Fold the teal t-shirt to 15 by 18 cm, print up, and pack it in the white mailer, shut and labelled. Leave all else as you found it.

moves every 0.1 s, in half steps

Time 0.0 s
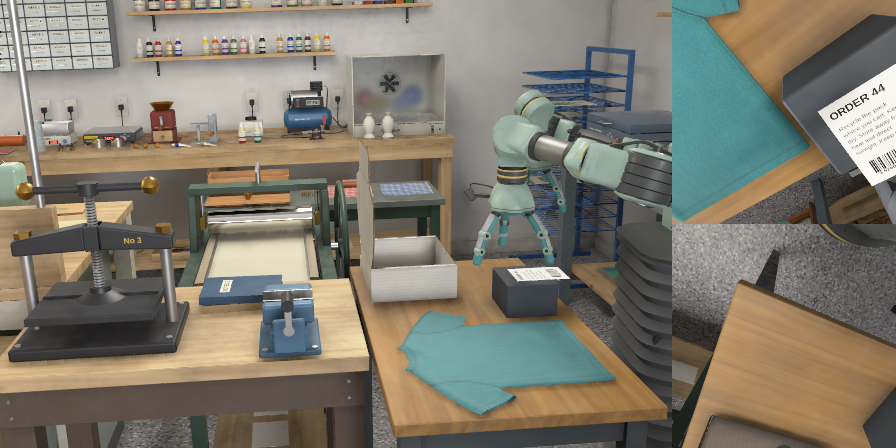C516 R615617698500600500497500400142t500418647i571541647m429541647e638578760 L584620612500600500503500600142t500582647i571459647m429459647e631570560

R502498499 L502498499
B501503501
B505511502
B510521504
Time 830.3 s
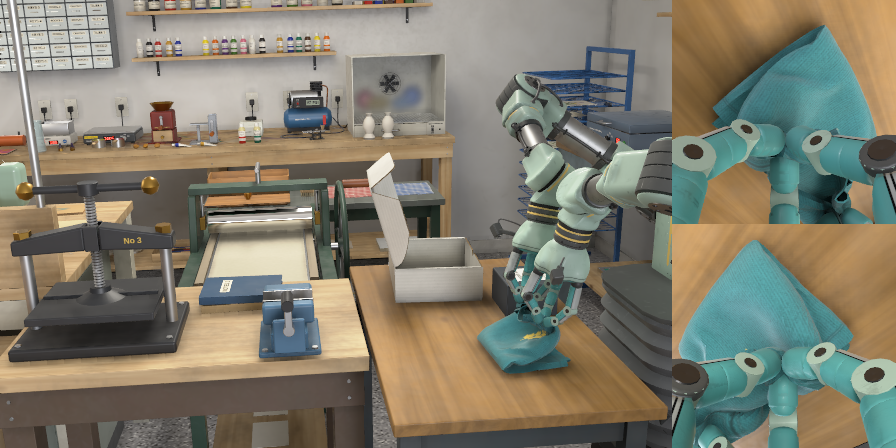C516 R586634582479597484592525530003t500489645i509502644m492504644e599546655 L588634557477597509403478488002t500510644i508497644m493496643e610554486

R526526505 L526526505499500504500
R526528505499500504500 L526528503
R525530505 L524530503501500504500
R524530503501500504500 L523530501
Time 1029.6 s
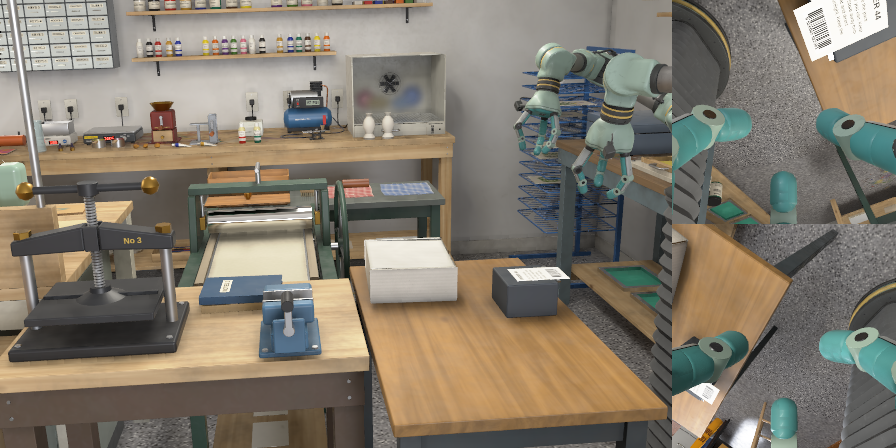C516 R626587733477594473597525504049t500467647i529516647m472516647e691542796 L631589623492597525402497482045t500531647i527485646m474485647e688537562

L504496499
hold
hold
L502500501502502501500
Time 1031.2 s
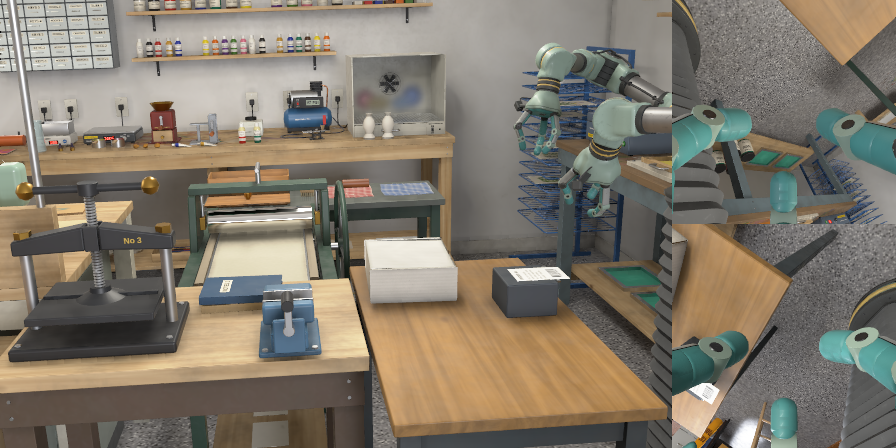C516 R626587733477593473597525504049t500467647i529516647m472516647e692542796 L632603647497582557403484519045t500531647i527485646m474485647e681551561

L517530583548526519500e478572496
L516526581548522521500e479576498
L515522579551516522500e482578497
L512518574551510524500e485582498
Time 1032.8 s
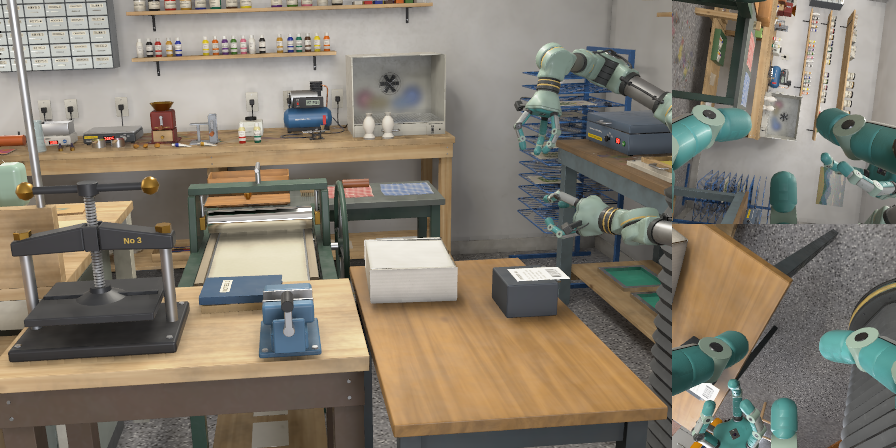C516 R626587733477593473597525504049t500467647i529516647m472516647e692542796 L623614675444502583450420468046t500531647i527485646m474485647e680603560

L481520458495450526500e522570510
L486520452491450526500e522566510
L490522445488450522500e524564511
L497524440485450519500e525562513
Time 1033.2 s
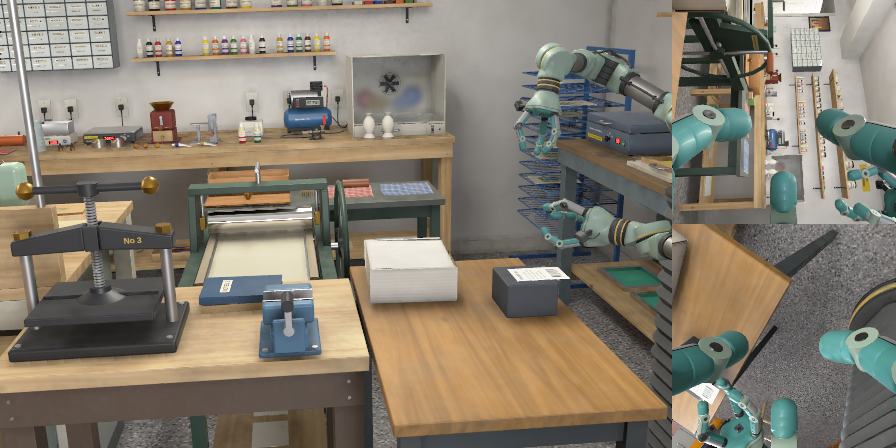C516 R626587733477593473597525504049t500467647i529516647m472516647e691542796 L620618666422495563473412461046t500531647i527485646m474485647e684614562

L502526437484450515500e526558511
L508526435481452512500e526554511
L512526436478454509500e528550510
L516524437477456507500
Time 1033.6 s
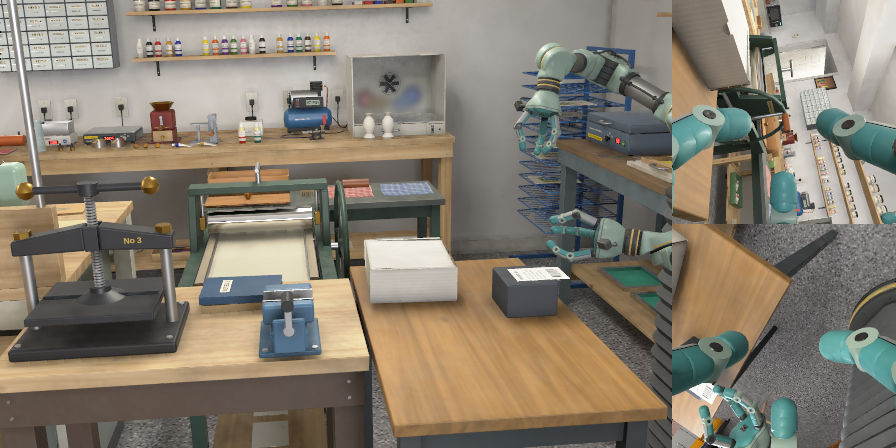C516 R626587733477593473597525504049t500467647i529516647m472516647e691542796 L620623655408495539491406466046t500531647i527485646m474485647e688623563

L519522438476460505500
L521522439476462503500
L522520443476464503500
L526518448477468501500
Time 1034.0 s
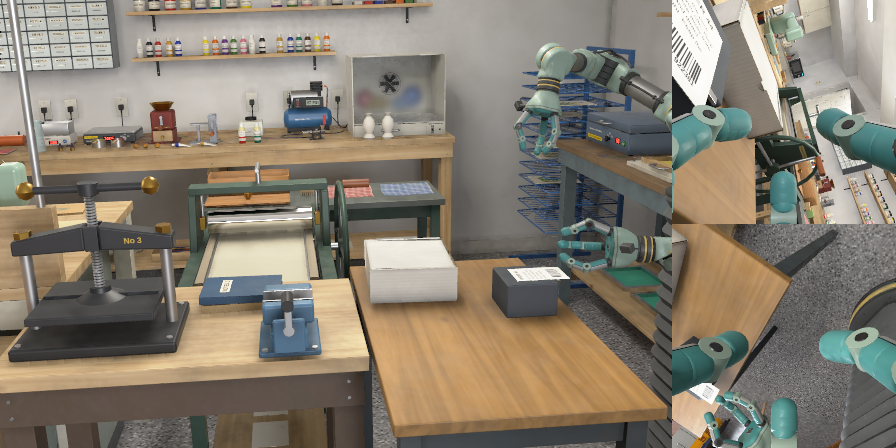C516 R626587733477593473597525504049t500467647i529516647m472516647e691542796 L623627644402497517499402479046t500531647i527485646m474485647e693630564

L525516453479472500500
L524512455481474499500
L523510460483476499500
L521510466485480498500
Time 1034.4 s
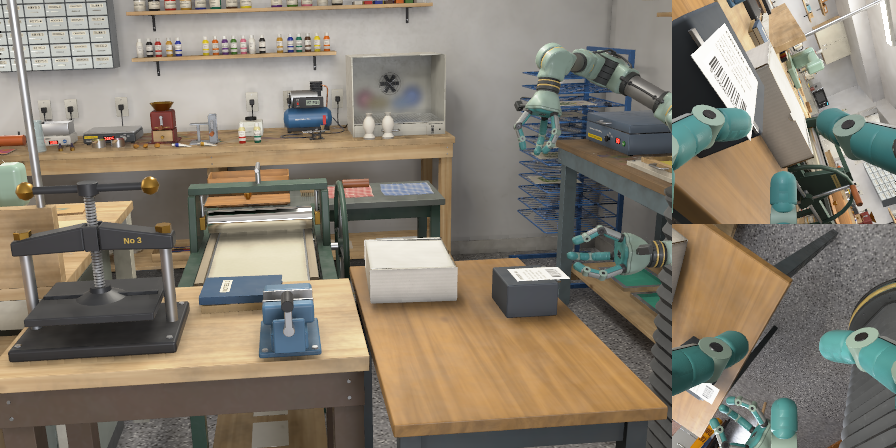C516 R626587733477593473597525504049t500467647i529516647m472516647e691542796 L627630635400499502501400491046t500531647i527485646m474485647e698635565

L519508471485484498500
L516504476489488497500
L514502483491490498500
L511500488
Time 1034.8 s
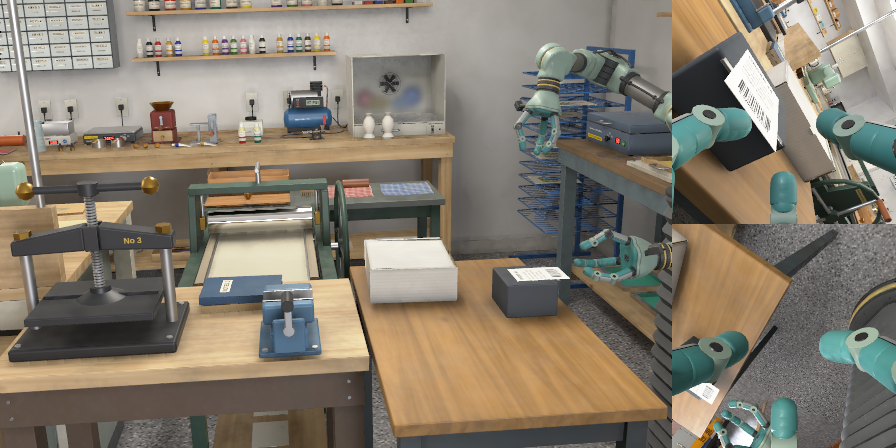C516 R626587733477593473597525504049t500467647i529516647m472516647e691542796 L630632631400500494500400499046t500531647i527485646m474485647e700638566

L507500494
L503498497498498501500
hold
hold
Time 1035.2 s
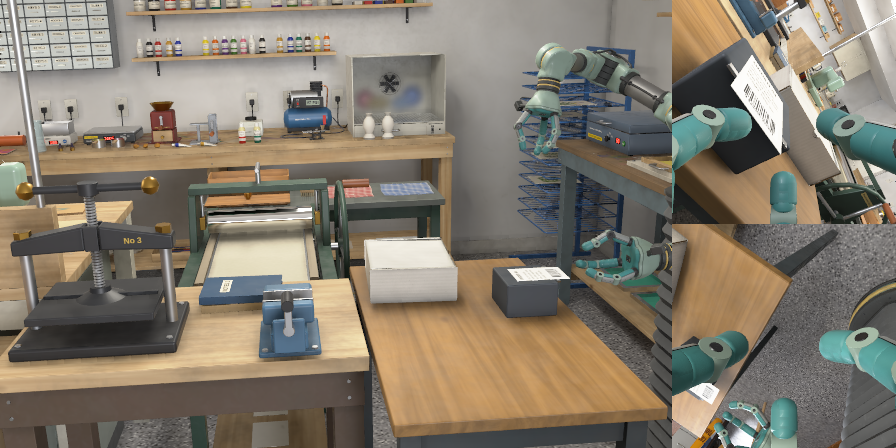C516 R626587733477593473597525504049t500467647i529516647m472516647e691542796 L630632630400500492500400500046t500531647i527485646m474485647e701638566

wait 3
L501498498
L501498496
hold
hold
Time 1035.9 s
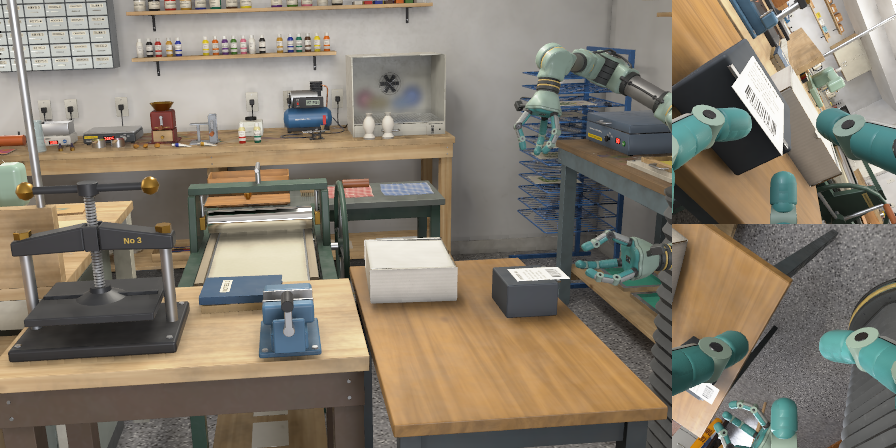C516 R626587733477593473597525504049t500467647i529516647m472516647e691542796 L630632630400500492500400500046t500531647i527485646m474485647e701638566

hold
Lt500498500i499500500m502501500
L501500498t500496499i496502499m505503498
L498504499t500499500i500500501m501501500
L495508497t500496499i495503499m505503499
L493508498t500488496i486508494m514508494
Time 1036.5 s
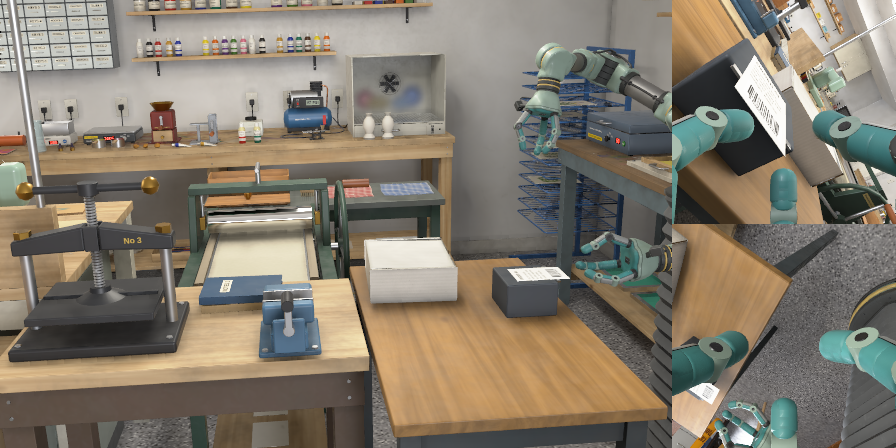C516 R626587733477593473597525504049t500467647i529516647m472516647e691542796 L630633630400500492500400500040t500528646i525486646m477486646e701638566

L493508498t500500501i499500500m499500500
L493508498t500504502i504498502m494497502e491494498
L493508498
L493508498
